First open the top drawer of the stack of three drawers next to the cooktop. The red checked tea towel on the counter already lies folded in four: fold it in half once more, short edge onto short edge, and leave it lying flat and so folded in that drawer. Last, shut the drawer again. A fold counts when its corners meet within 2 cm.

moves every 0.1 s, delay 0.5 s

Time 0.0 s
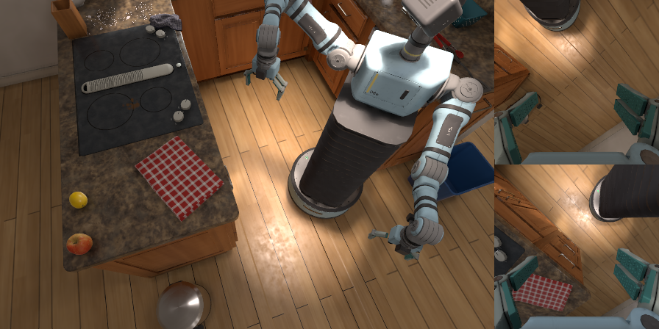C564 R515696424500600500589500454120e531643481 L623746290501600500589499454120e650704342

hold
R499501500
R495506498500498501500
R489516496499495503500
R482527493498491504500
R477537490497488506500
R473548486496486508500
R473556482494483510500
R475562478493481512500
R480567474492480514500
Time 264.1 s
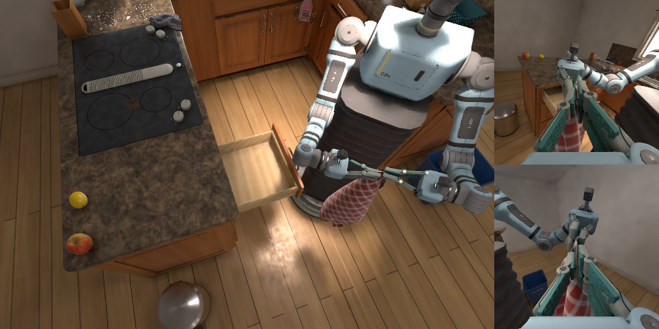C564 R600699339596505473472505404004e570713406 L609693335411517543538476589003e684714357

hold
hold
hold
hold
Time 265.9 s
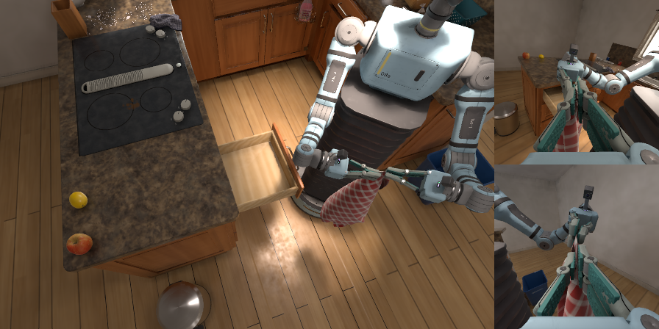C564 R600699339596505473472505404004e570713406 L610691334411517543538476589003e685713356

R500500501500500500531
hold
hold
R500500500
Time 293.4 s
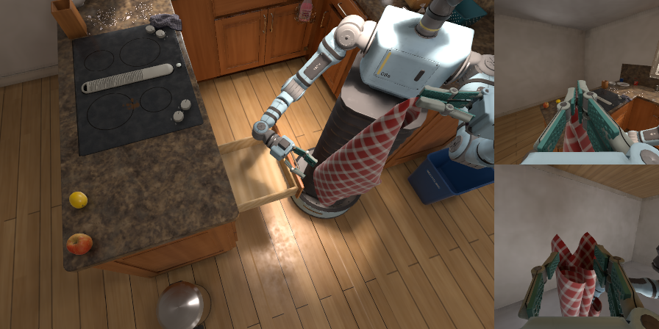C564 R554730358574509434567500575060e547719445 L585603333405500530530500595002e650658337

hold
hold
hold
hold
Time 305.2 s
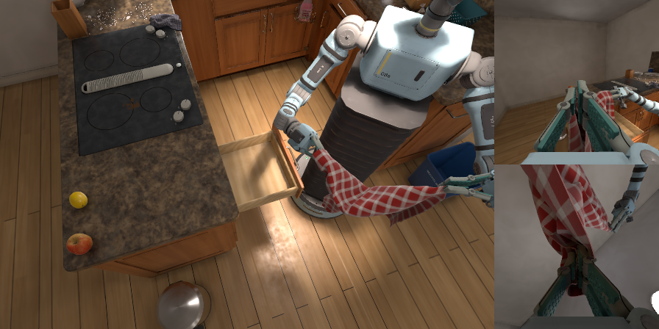C564 R559683341550478416555432550002e553722440 L619650307400499507507508599002e694693340

R508458502510492488500 L495541501496497499500
R509458501509493489500 L493541502495498499500
R511458500509495490500 L492540503495499499500
R513459499509495491500 L490539505495499499500
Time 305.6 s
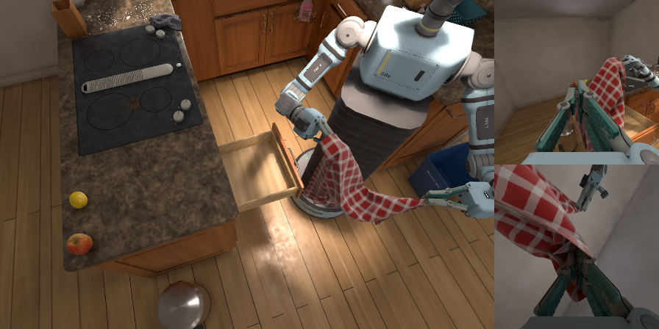C564 R563664343556482419535416542002e545716434 L618668305400500502502514599002e697702347

R514458497509496492500 L489540506495499499500
R514458496510496492500 L489540506495499499500
R514459496510496492500 L489539505495499499500
R514458496509496493500 L488539505495499498500
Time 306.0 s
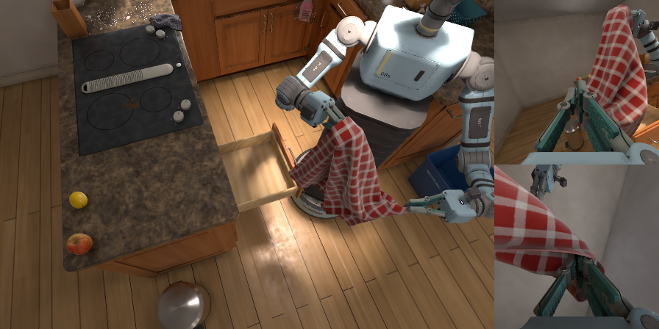C564 R566646344562484423516407532002e540706423 L615686306400499499499521598002e697711356

R512462497508496494500 L490535505495499498500
R509469498507497494500 L493528504496499499500
R505480499 L496517503498499499500
R501493500501500498500
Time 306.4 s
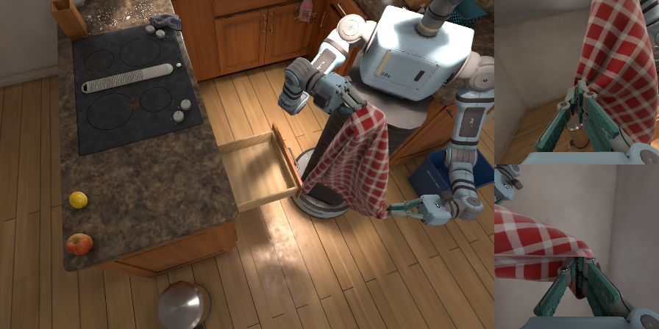C564 R572629343565489425503402518002e540693408 L610703308400499497497528596002e692718363

R500499501
hold
L500500500
hold
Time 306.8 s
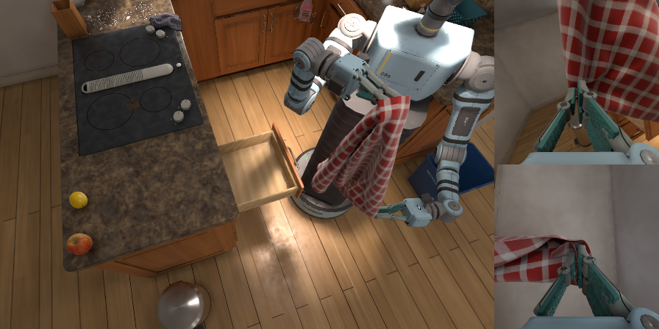C564 R577614341569492428495400506002e542677397 L606717310400499496496534594002e687722368

hold
hold
hold
hold
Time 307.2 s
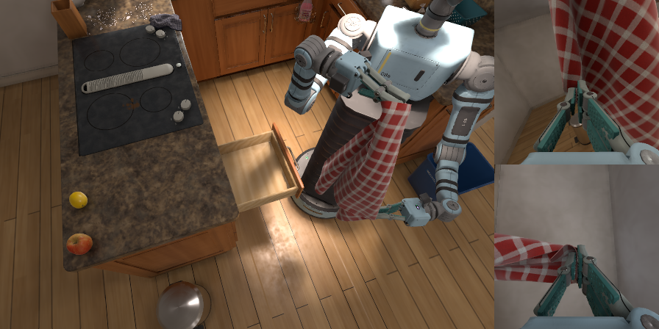C564 R577613341569491428494400506002e543676396 L606717310400500496496534594002e687722368

hold
hold
hold
hold
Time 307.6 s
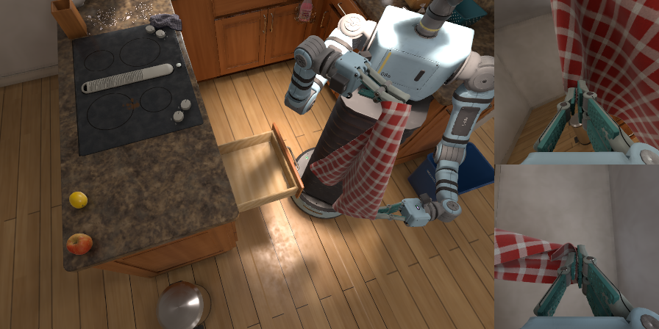C564 R577613341569492428494400506002e543676396 L606717310400500496496534594002e687722368

hold
hold
hold
hold
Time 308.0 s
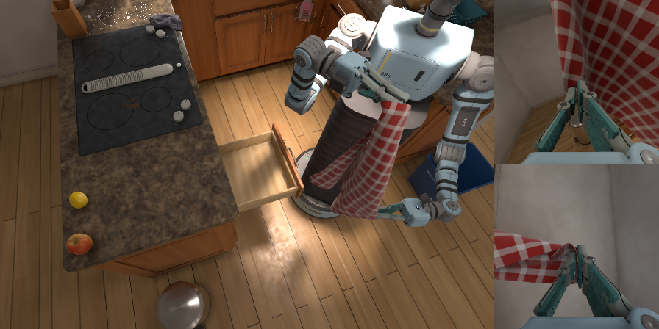C564 R577613341569492428494400506002e543676396 L606717310400500496496534594002e687722368

hold
hold
hold
hold
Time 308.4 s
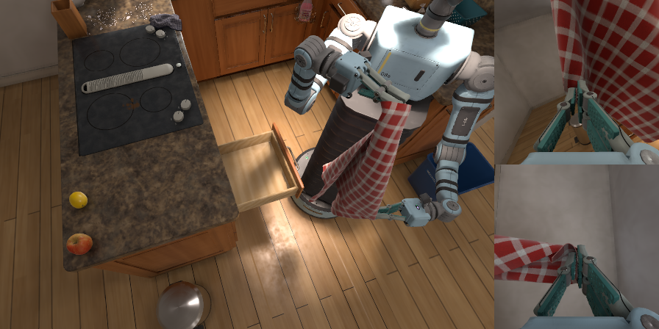C564 R577613341569492428494400506002e543676396 L606717310400500496496534594002e687722368

hold
hold
hold
hold
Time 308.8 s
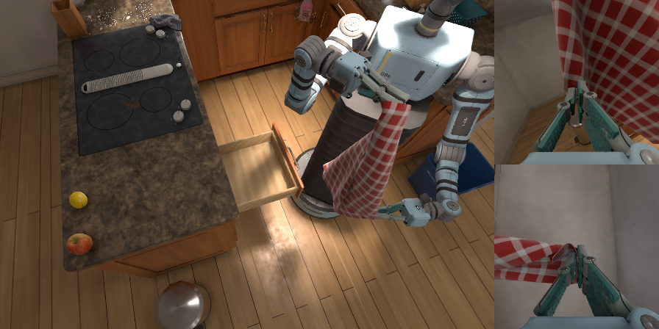C564 R577613341569492428494400506002e543676396 L606717310400500496496534594002e687722368

hold
hold
hold
hold
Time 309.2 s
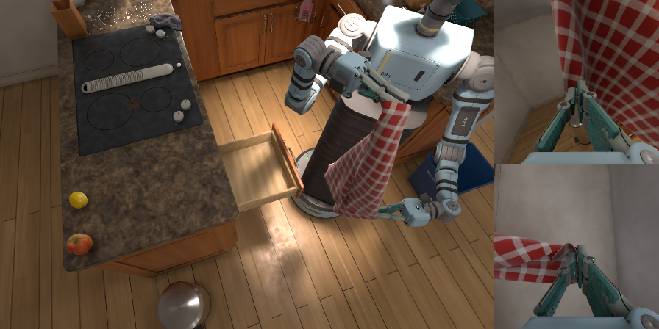C564 R577613341569492428494400506002e543676396 L606717310400500496496534594002e687722368

hold
hold
hold
hold
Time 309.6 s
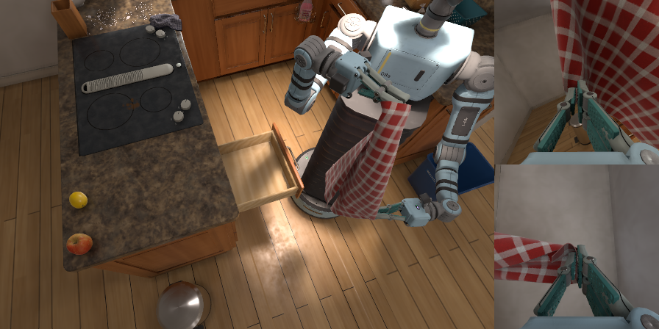C564 R577613341569492428494400506002e543676396 L606717310400500496496534594002e687722368

hold
hold
hold
hold
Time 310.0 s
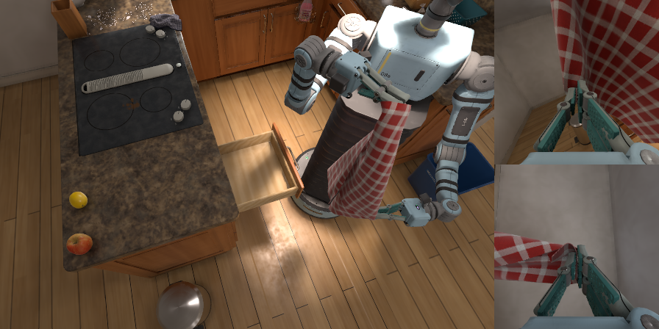C564 R577613341569492428494400506002e543676396 L606717310400500496496534594002e687722368

hold
hold
hold
hold
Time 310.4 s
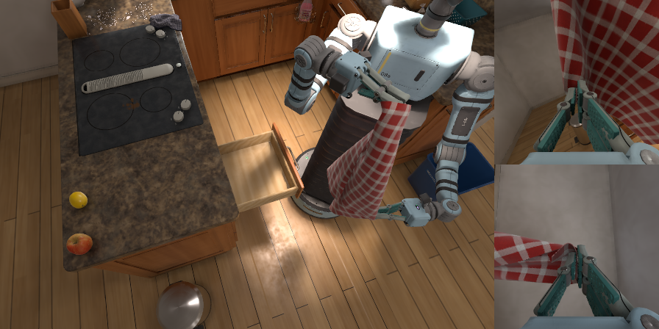C564 R577613341569492428494400506002e543676396 L606717310400500496496534594002e687722368

hold
hold
hold
L500500500500500500527
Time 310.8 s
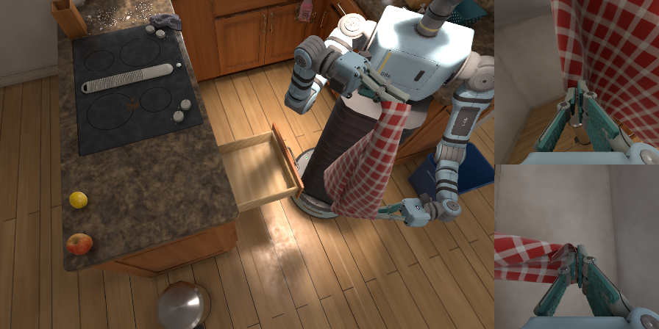C564 R577613341569492428494400506002e543676396 L606717310400500496496534594002e687722368

hold
hold
hold
hold
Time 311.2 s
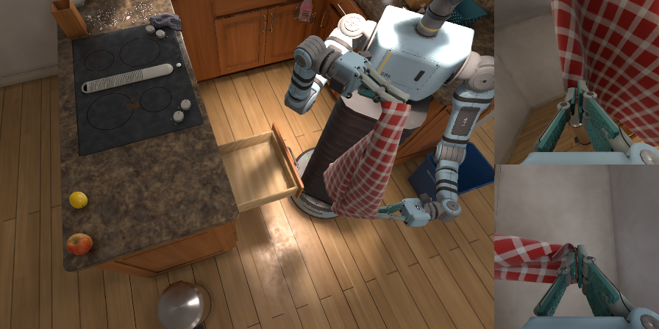C564 R577613341569492428494400506002e543676396 L606717310400500496496534594002e687722368

hold
hold
hold
hold
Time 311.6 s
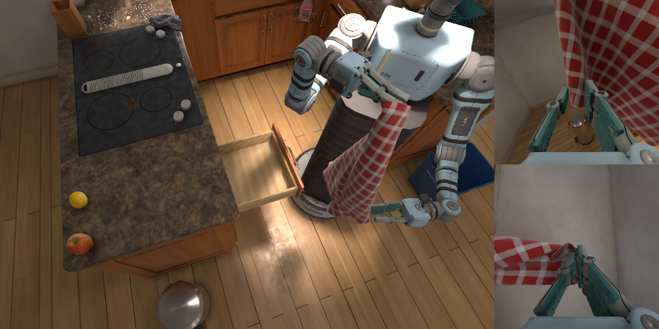C564 R577613341569492428494400506002e543676396 L606717310400500496496534594029e687722368

L509500499494501500520
L517500498488502500500
L523500498485502500500
L526500498483502500500
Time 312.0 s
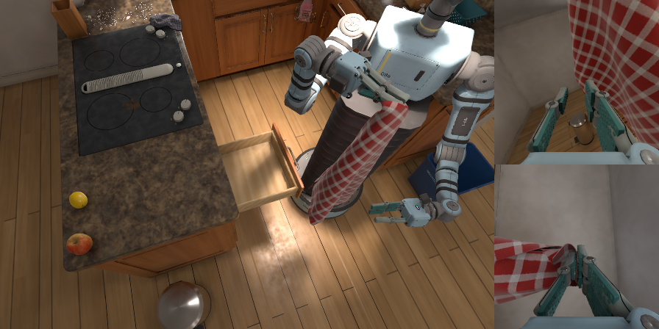C564 R577613341569492428494400506002e543676396 L606717310400500496496534594029e687722368

L526501499481503500500
L523502500481503500500
L517502501481503500500
L512502501481503500500
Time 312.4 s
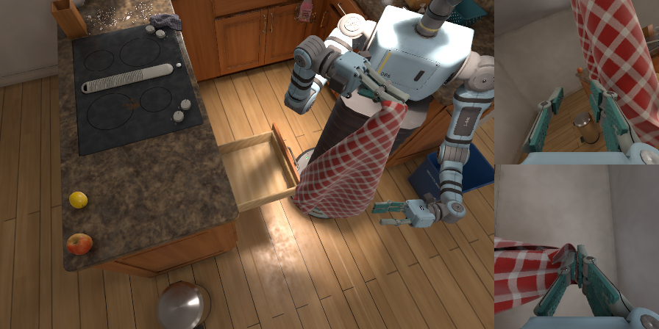C564 R577613341569491428494400506002e543676396 L611717309400500498498544590049e689721367

L509502501481503501500
L506501501482502502500
L505502501482502502500
L504502501482502501500
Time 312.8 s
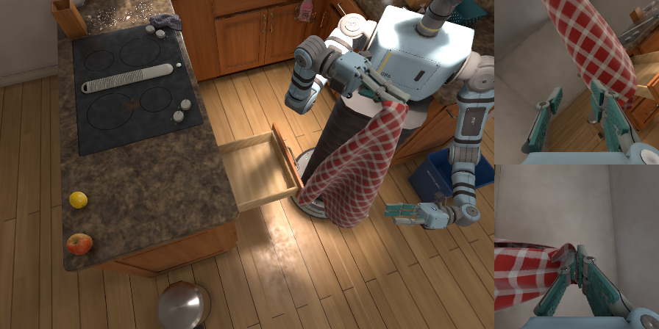C564 R577613341569492428494400506002e543676396 L622718309400500501501569572049e698718366

L503502502481502501500
L503502502482502501500
L502503503482502501500
L502503503482502502500
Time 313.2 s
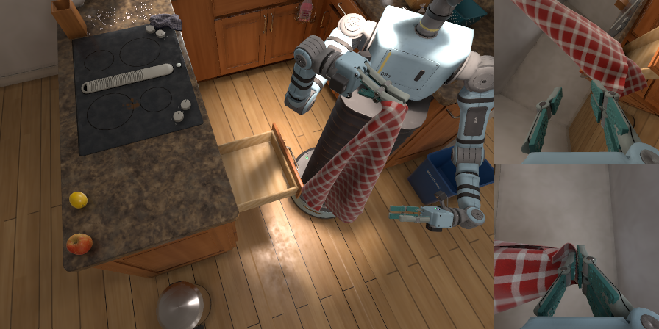C564 R577613341569492428494400506002e543676396 L625718309400499504502584554049e699717365

L501502503482503502500
L501502502482502501500
L501503502481502501500
L501503502482502501500
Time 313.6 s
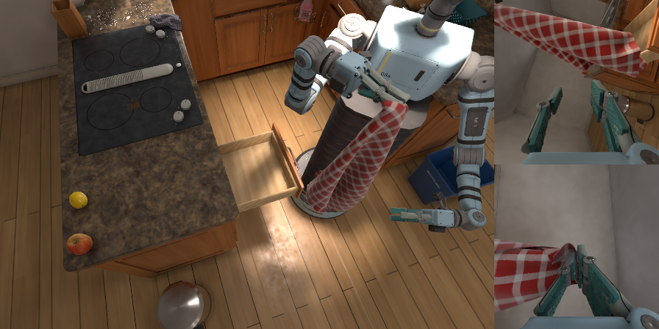C564 R577613341569492428494400506002e543676396 L626719310400499508501596529049e699717364

L501503502482502501500
L502503503482502501500
L502502502484502502500
L501502502487502501500
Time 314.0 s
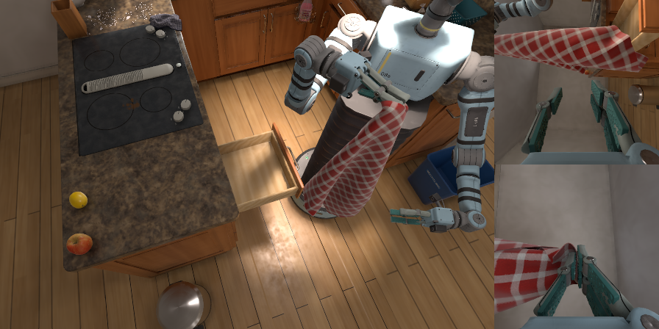C564 R577613341569492428494400506002e543676396 L627721311401499511499600501049e699716363

L500501502492501500500
hold
hold
hold
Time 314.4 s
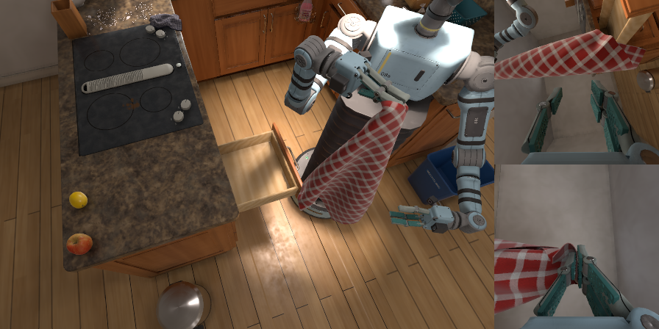C564 R577613341569492428494400506002e543676396 L627722312401500514497597475049e698716362

hold
hold
hold
hold
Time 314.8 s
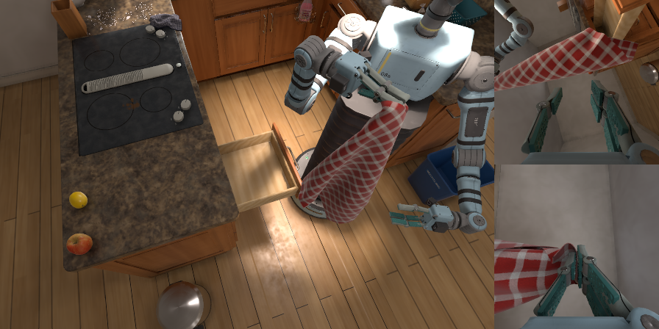C564 R577613341569492428494400506002e543676396 L628723313401501515496594466050e698716362

hold
hold
hold
hold
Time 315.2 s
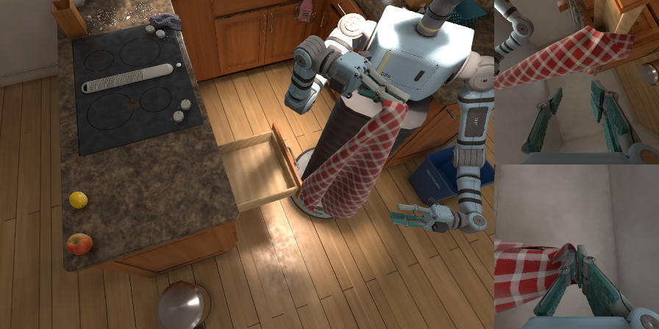C564 R577613341569492428494400506002e543676396 L628723313401501515496594466050e698716362

hold
hold
hold
hold
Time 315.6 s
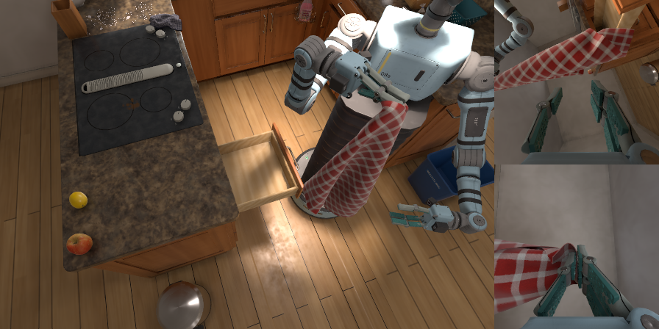C564 R577613341569492428494400506002e543676396 L628723313401501515496594466050e698716362

hold
hold
hold
hold
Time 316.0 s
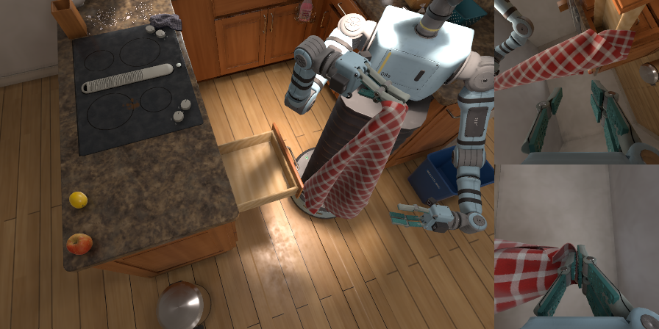C564 R577613341569492428494400506002e543676396 L628723313401501515496594466050e698716362

hold
hold
hold
hold
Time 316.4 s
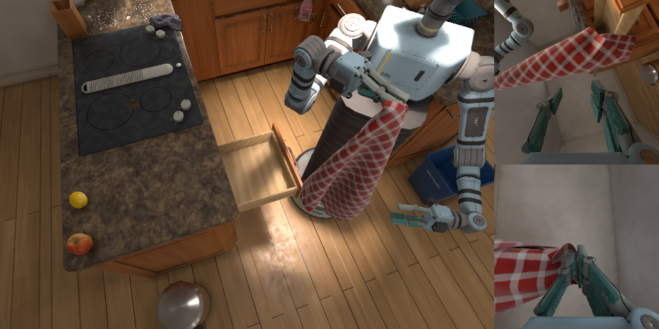C564 R577613341569492428494400506002e543676396 L628723313401501515496594466050e698716362

hold
hold
hold
hold
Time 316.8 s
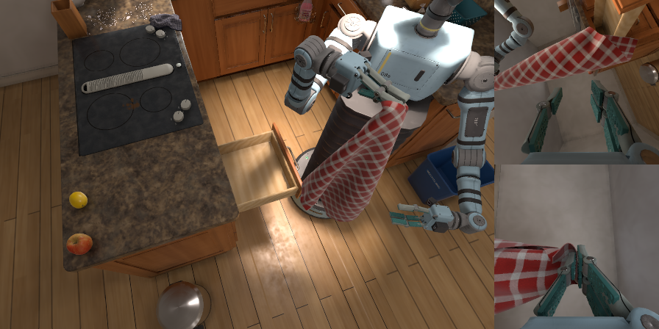C564 R577613341569492428494400506002e543676396 L628723313401501515496594466050e698716362

hold
hold
hold
hold
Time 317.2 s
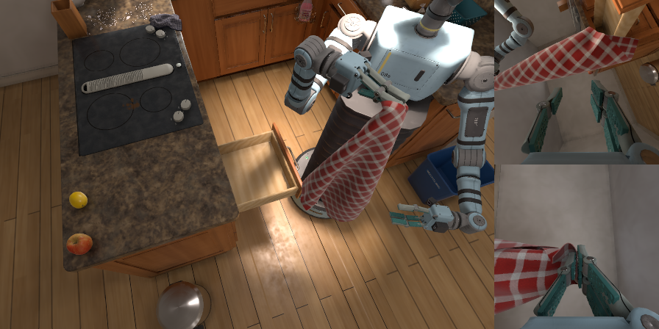C564 R577613341569492428494400506002e543676396 L628723313401501515496594466050e698716362

hold
hold
hold
hold
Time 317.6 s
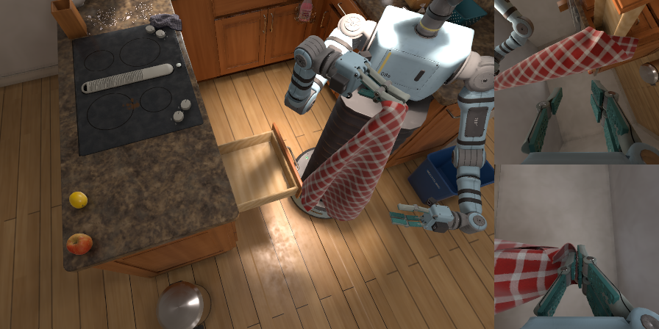C564 R577613341569492428494400506002e543676396 L628723313401501515496594466050e698716362

hold
hold
hold
hold
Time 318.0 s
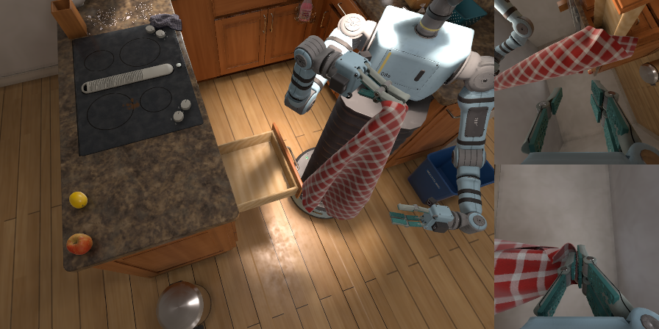C564 R577613341569492428494400506002e543676396 L628723313401501515496594466050e698716362

hold
hold
hold
hold
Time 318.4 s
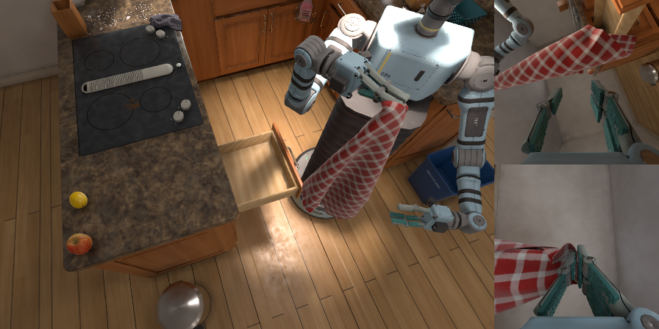C564 R577613341569492428494400506002e543676396 L628723313401501515496594466050e698716362

hold
hold
hold
hold
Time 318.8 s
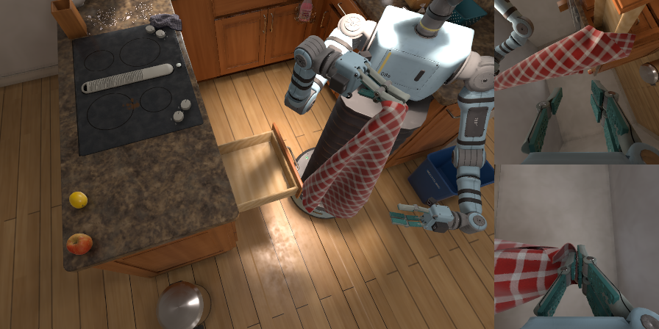C564 R577613341569492428494400506002e543676396 L628723313401501515496594466050e698716362

hold
hold
hold
hold
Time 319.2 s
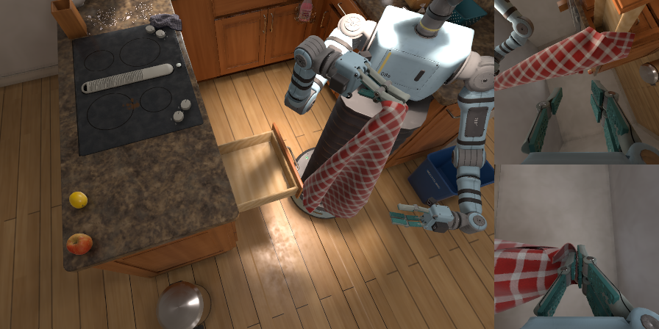C564 R577613341569492428494400506002e543676396 L628723313401501515496594466050e698716362

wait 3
R499500497503501494500 L499499502494499500500
R499500493506502488500 L499498503488497499500
R499499492507503485500 L499497505485496498500
R498499492508503484500 L499497505484495498500
R498499491509503483500 L498497506483495498500
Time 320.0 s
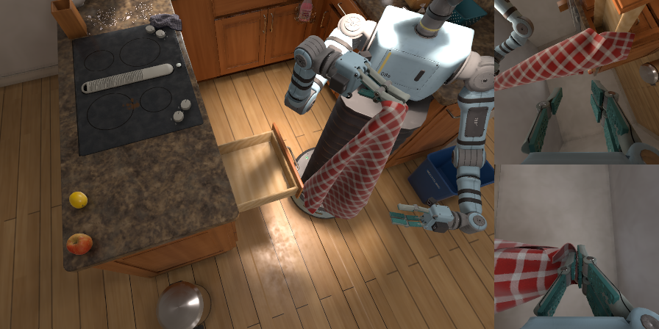C564 R577613341569492428494400506002e543676396 L628723313401501515496594466050e698716362

R498499490508503483500 L498498506483495498500
R498500490508503483500 L498498505483495498500
R498500490509503482500 L499498505483495498500
R498500489509503482500 L499497506483495498500
